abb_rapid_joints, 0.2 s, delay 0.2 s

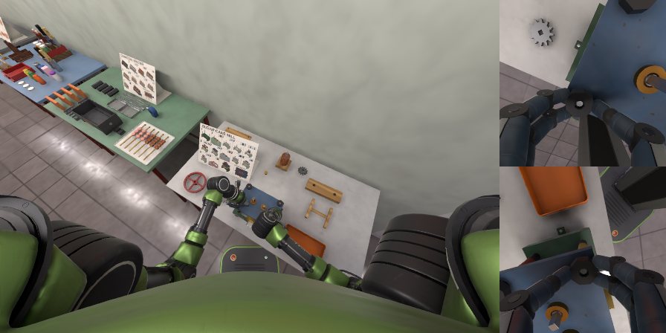R joints -49 -24 113 -40 -89 -89, 280 -100 221, 0 0 -100, -75 66 0, 22, tips 0 -20 144, 12 20 146, -12 18 146. L joints -17 -10 101 40 -88 96, 371 60 220, -1 0 -100, -18 -98 0, 22, tips 0 18 144, 12 -23 146, -12 -19 146. Torso joints 845. Base. Head 0 60. Camera 99 -1 1094, 50 0 -87, 0 -100 0
T_ROB_R: MoveAbsJ [-48.9,-24.3,113.1,-39.9,-89.2,-88.8], vmax, fine, tool0;
T_ROB_R: g_MoveTo 21.7;
T_ROB_R: Set_thumb [0.0,-20.0,144.2];
T_ROB_R: Set_index [11.5,19.8,145.8];
T_ROB_R: Set_middle [-11.5,17.8,145.6];
T_ROB_L: MoveAbsJ [-16.6,-9.6,101.3,40.0,-87.6,96.3], vmax, fine, tool0;
T_ROB_L: g_MoveTo 21.6;
T_ROB_L: Set_thumb [0.0,17.8,144.1];
T_ROB_L: Set_index [11.5,-23.3,146.4];
T_ROB_L: Set_middle [-11.5,-18.5,145.9];
Set_torso [845.1];
Set_base [0.0,0.0,0.0];
Set_head [-0.1,59.9];

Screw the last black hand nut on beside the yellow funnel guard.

T_ROB_R: MoveAbsJ [-48.3,-20.5,110.6,-38.6,-103.2,-74.5], vmax, fine, tool0;
T_ROB_R: g_MoveTo 7.2;
T_ROB_R: Set_thumb [0.0,10.9,128.3];
T_ROB_R: Set_index [11.5,-4.5,135.9];
T_ROB_R: Set_middle [-11.5,-5.6,135.3];
T_ROB_L: MoveAbsJ [-16.2,-7.6,99.6,40.6,-93.5,89.4], vmax, fine, tool0;
T_ROB_L: g_MoveTo 7.1;
T_ROB_L: Set_thumb [0.0,-12.5,127.3];
T_ROB_L: Set_index [11.5,4.6,135.5];
T_ROB_L: Set_middle [-11.5,6.5,135.2];
Set_head [0.0,59.9];
